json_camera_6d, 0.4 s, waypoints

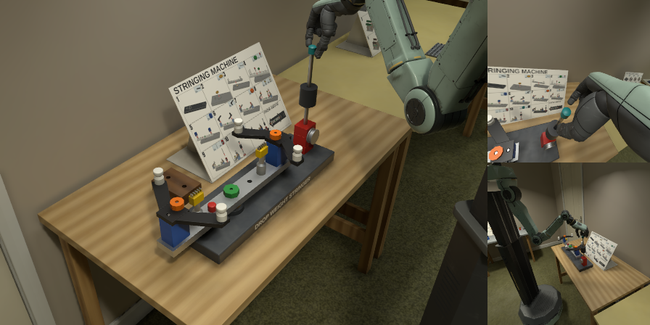R 189 -313 1303, -25 81 53, -24 -58 78, 32, tips 19 21 149, 19 92 150, 8 51 85, -13 49 76. Base. Camera 895, 1 -81 -59
{"arm": {"position": [0.189, -0.313, 1.303], "rotation": [-0.940, -0.069, -0.335, -0.236, -0.580, 0.779], "gripper": 0.032, "thumb": [0.019, 0.021, 0.149], "index": [0.019, 0.092, 0.150], "middle": [0.008, 0.051, 0.085], "ring": [-0.013, 0.049, 0.076]}, "base": [0.000, 0.000, 0.000]}

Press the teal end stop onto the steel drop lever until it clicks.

{"arm": {"position": [0.189, -0.313, 1.303], "rotation": [-0.940, -0.069, -0.335, -0.236, -0.580, 0.780], "gripper": 0.054, "thumb": [0.019, 0.006, 0.149], "index": [0.019, 0.105, 0.150], "middle": [0.008, 0.053, 0.089], "ring": [-0.013, 0.048, 0.080]}, "base": [0.000, 0.000, 0.000]}
